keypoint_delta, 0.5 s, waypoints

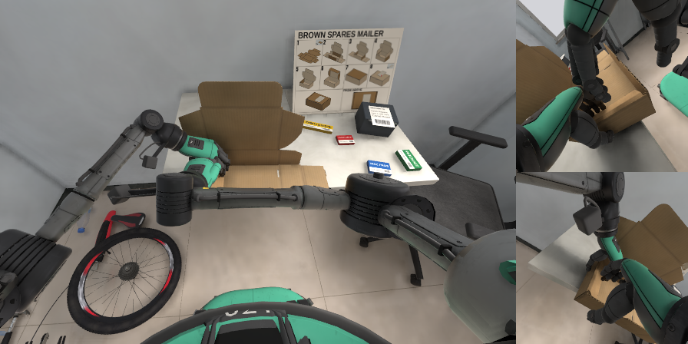R -138 434 270, 0 99 13, -3 -13 99, 75, tips 15 2 124, 21 92 125, 4 92 125, -12 93 121, -27 90 109. L -136 494 362, 9 100 0, -99 9 -4, 44, tips 16 -16 124, 21 -74 126, 4 -77 125, -12 -74 122, -27 -75 109. Base. Head -5 48. Camera 535, 1 80 60, 100 -1 0

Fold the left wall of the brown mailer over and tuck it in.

R500500496500501496500500505t500498500i500502500m500502500r500502500l499506498 L500505497503495504454506494t500488499i500506499m500505499r500505499l500503500 B500500500
